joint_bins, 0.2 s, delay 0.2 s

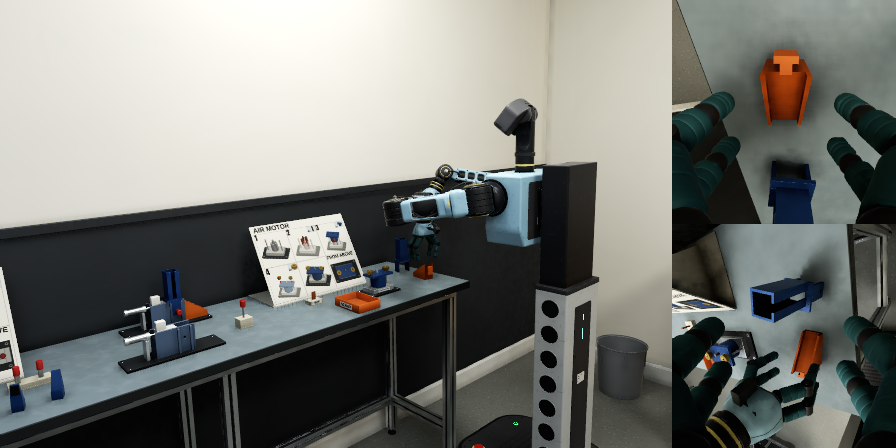R joints 84 35 -75 84 -80 70 -29, 567 -49 221, 15 55 -82, -19 -80 -57, 81, tips 19 -48 131, 19 49 131, -19 49 131, -19 -49 131. L joints 79 26 -85 97 -100 91 151, 456 52 93, 0 0 -100, 17 99 0, 67, tips 19 42 131, 19 -42 131, -19 -42 131, -19 42 131. Torso joints 693. Base. Camera -897 1587 579, 77 -62 -17, -63 -77 -4

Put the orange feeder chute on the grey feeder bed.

122 129 130 130 126 120 100 156 128 131 128 128 123 128 128 123 128 128 133 128 126 128 126 127 126 125 128 144 128 125 128 128 132 128 128 132 128 128 125 128 128 128 128 128
